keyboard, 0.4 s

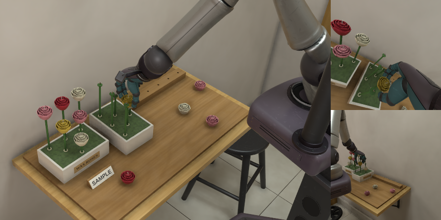R -47 891 1095, 0 100 0, -60 0 80, 43, tips 15 17 124, 24 75 125, 7 76 125, -10 43 56, -22 41 51. Base. Camera 1848, 5 65 76, 100 -7 0

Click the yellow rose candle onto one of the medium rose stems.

> r5 s1 z2 ring 0 -1 6 little 0 -2 5
